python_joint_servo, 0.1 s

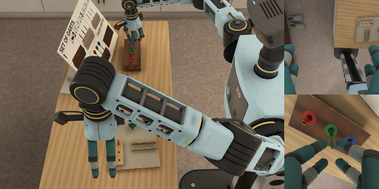R joints 81 79 -89 77 -93 86 -123, 435 -549 123, -7 -4 -100, 52 -86 0, 13, tips 19 -14 131, 19 15 131, -19 14 131, -19 -14 131. L joints 144 23 -129 47 -47 115 -74, 502 267 526, 0 0 -100, 0 -100 0, 112, tips 19 66 131, 19 -66 131, -19 -66 131, -19 66 131. Torso joints 730. Base. Camera 423 666 1194, -1 -63 -78, -100 3 -1
right.servo_j([1.415, 1.385, -1.555, 1.352, -1.615, 1.495, -2.144])
right.gripper.move(0.013)
right.move_thumb(0.019, -0.014, 0.131)
right.move_index(0.019, 0.015, 0.131)
right.move_middle(-0.019, 0.014, 0.131)
right.move_ring(-0.019, -0.014, 0.131)
left.servo_j([2.516, 0.403, -2.245, 0.812, -0.812, 2.012, -1.288])
left.gripper.move(0.112)
left.move_thumb(0.019, 0.066, 0.131)
left.move_index(0.019, -0.066, 0.131)
left.move_middle(-0.019, -0.066, 0.131)
left.move_ring(-0.019, 0.066, 0.131)
torso.move(0.730)
base.move(0.000, 0.000, 0.000)

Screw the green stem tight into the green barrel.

right.servo_j([1.477, 1.381, -1.639, 1.346, -1.627, 1.444, -2.690])
right.move_middle(-0.019, 0.013, 0.131)
right.move_ring(-0.019, -0.013, 0.131)
left.servo_j([2.516, 0.405, -2.245, 0.816, -0.812, 2.010, -1.287])
